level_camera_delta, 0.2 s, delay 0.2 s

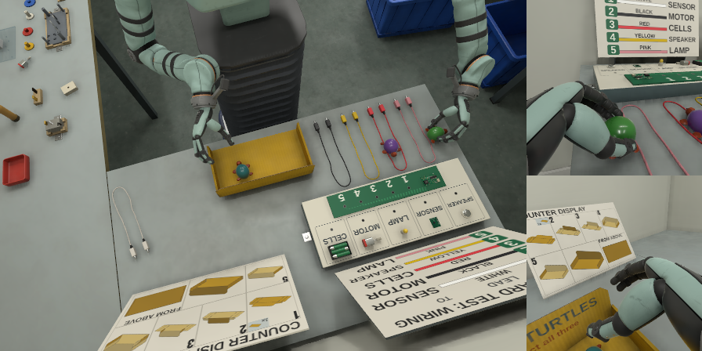R -153 713 317, 55 60 -58, -67 -9 -73, 60, tips 13 3 105, 18 76 106, 4 75 105. L 464 827 409, -66 64 -38, -39 14 91, 32, tips 13 -14 104, 18 -57 105, 4 -60 105. Base. Camera 853, -5 94 33, 100 6 0

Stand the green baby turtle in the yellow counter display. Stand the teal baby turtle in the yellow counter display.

R440471458512513496501t500500500i500500500m500500500 L500458501500500500484t501487498i499509498m500505499 B500500500
